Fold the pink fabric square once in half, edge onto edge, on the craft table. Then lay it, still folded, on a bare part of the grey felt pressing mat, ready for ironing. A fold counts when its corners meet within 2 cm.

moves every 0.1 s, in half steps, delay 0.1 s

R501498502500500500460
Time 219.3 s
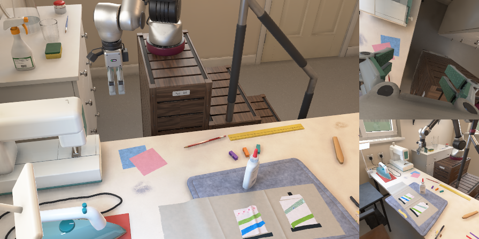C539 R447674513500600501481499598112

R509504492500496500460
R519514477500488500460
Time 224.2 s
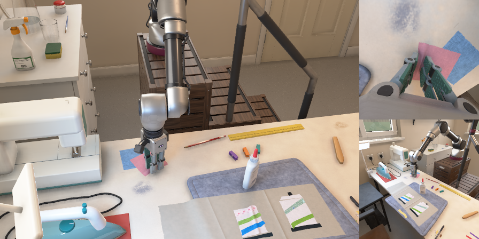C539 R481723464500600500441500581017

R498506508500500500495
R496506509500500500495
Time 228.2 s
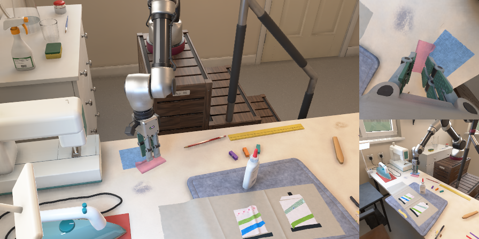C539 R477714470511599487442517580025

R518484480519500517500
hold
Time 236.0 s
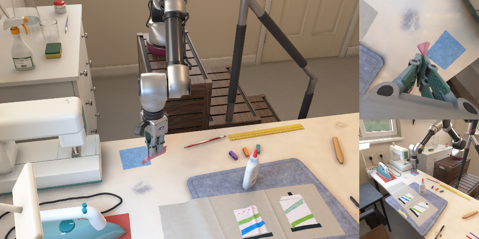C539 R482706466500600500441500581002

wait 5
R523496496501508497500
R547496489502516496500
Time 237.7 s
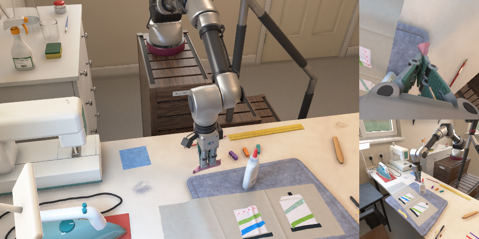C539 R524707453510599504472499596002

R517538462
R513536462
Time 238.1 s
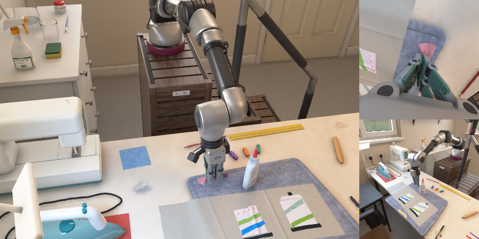C539 R530714445512599504474499597002

R505514481
R505508488498500501523
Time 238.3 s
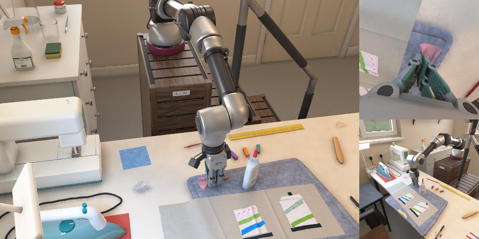C539 R530717441512599504474499597002

R504502495
R502500499
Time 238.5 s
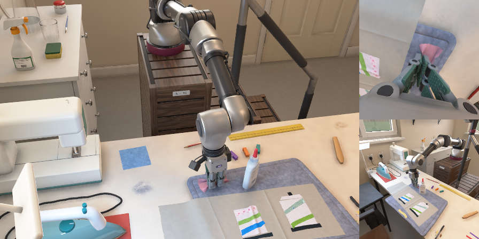C539 R531718440512599504474499597002

hold
hold
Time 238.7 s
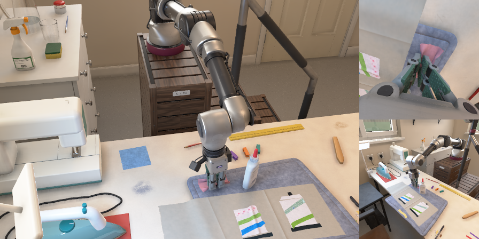C539 R531718440511599503474500597015

hold
hold
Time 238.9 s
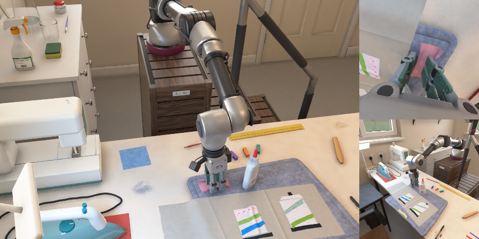C539 R531718440511599503474500597026

hold
R499478503500500500511
R497458502500500500523
R491428501
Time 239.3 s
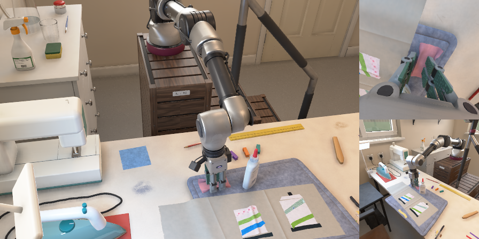C539 R531718440511599504474500597026

R483414503500500500533
R478406506
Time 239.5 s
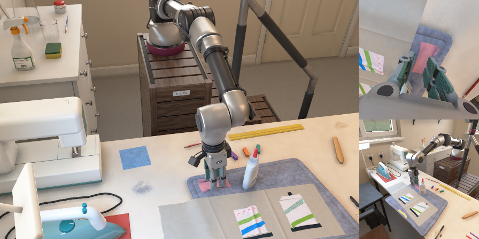C539 R530712440511599503474500597042

R473414509500500500510
R475428508
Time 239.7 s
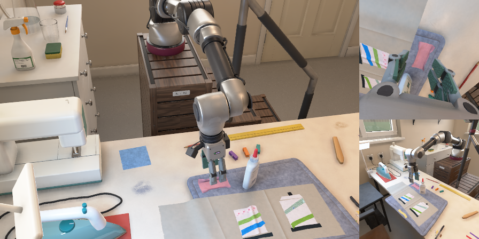C539 R527702440512599503474500597059

R479444508
R490468506
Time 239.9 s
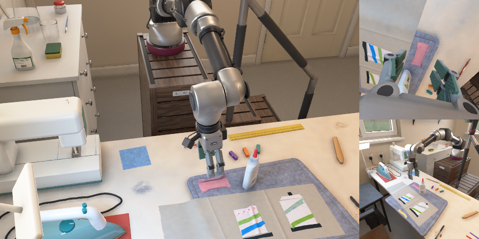C539 R525695441512599503474501597070

hold
hold
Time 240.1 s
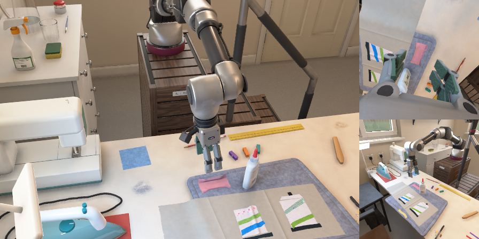C539 R523692441512599503474500597070

hold
hold
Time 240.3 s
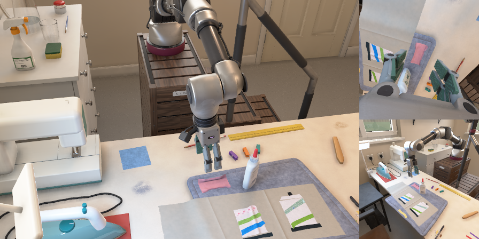C539 R523691441512599503474500597070

R506512503499502503460
R509528504499502505460
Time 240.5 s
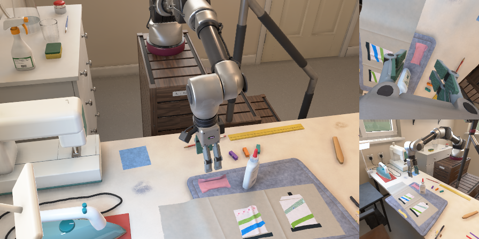C539 R523691441512599503474500597070

R515542505498502508460
R515544505496502509460
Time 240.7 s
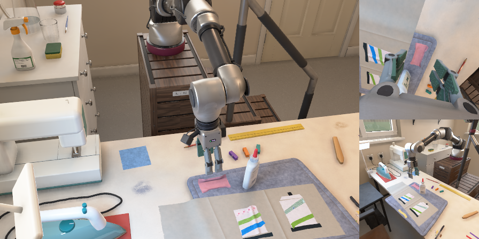C539 R524695441510600503475500597060

R516548504496502509460
R515548505496502509471
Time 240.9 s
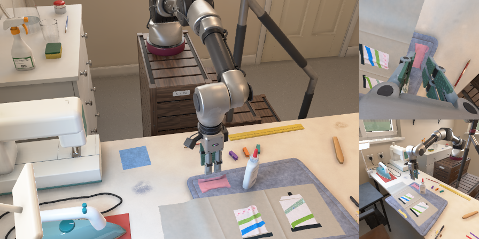C539 R526700442506600501476500597030

R515550505498502508500
R515546505498502508500
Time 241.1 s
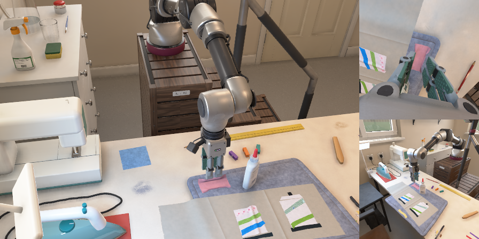C539 R527705442503600501476500597027

R514542504
R514536504
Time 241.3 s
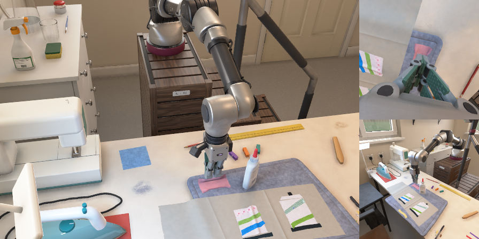C539 R528710442501600500477500597000

R508530505498500501500
R502530508
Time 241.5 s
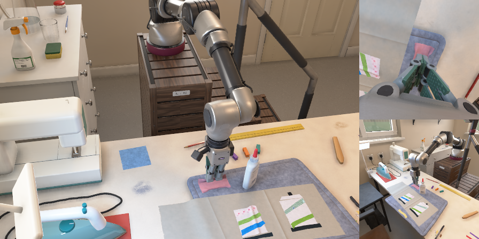C539 R529714442500600500477500597000

R498524513
R497518518
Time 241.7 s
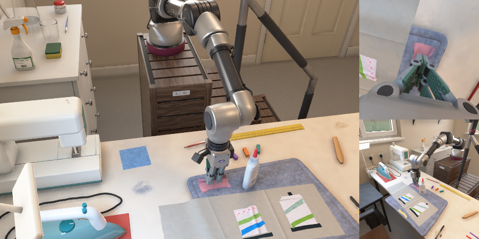C539 R529717443500600500477500597000

R497510518
R498508515
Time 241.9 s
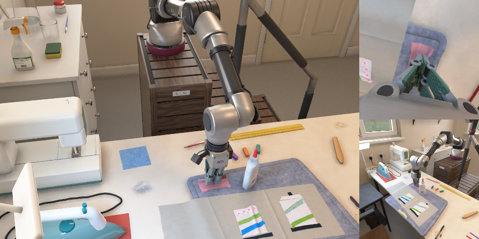C539 R529719445500600500477500597000

R499506510
R500502507
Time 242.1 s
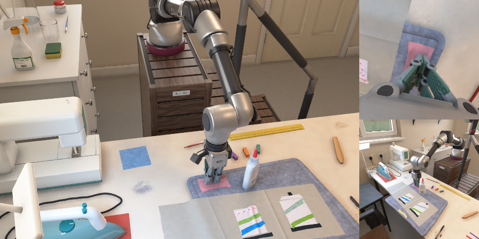C539 R529720446500600500477500597000

hold
hold
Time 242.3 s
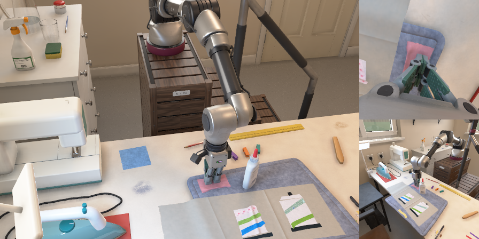C539 R528721446500600500477500597000

hold
R502498496
R504498491
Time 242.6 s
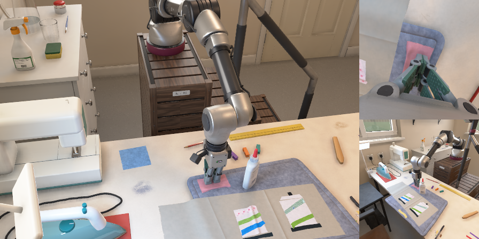C539 R528721446500600500477500597000

R505498485
R506498483
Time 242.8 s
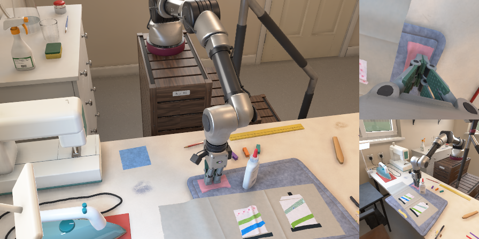C539 R529721445500600500477500597000

R506498483
R505498485
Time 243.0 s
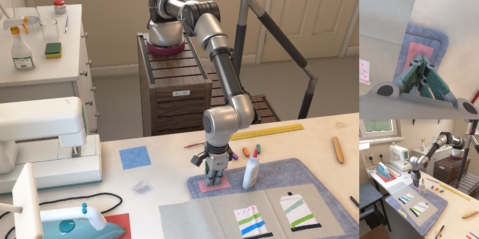C539 R529721444500600500477500597000

R502498492
R502498496
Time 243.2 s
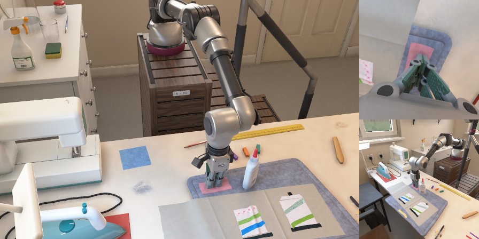C539 R530721442500600500477500597000

hold
hold
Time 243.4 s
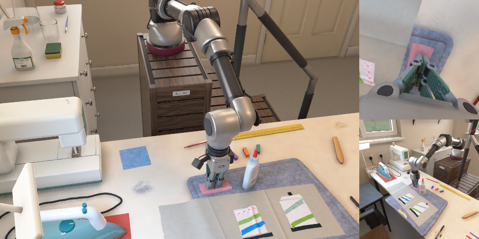C539 R530721441500600500477500597000

hold
R502498496
R503496494
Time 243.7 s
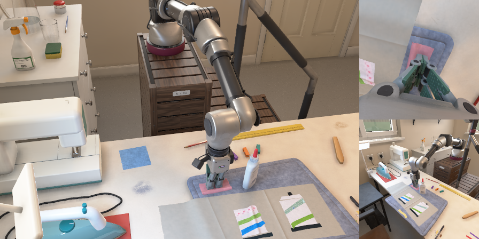C539 R530721441500600500477500597000

R503488494
R502476499
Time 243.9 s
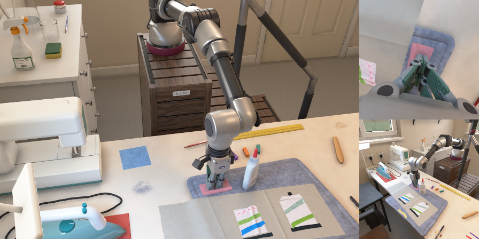C539 R530721440500600500477500597000

R498462501
R495448503500500500535
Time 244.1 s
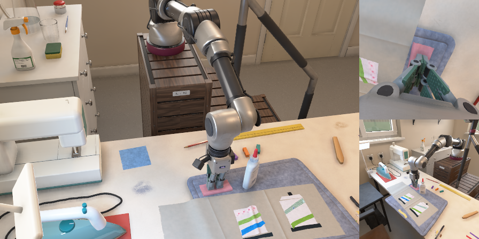C539 R530720440500600500477500597000

R489430504
R484414505500500500540
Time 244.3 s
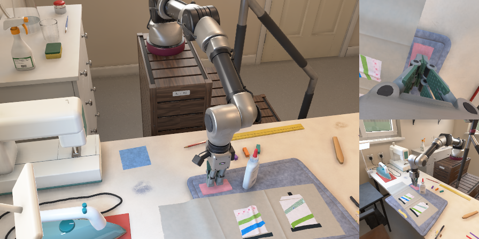C539 R529715440500600500477500597000

R479412508500500500540
R479420508501500502540
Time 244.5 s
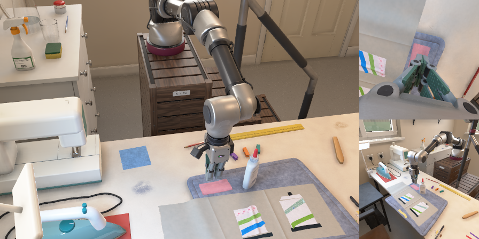C539 R528706440500600500477500597000

R480434505501500502540
R484450505500500500540
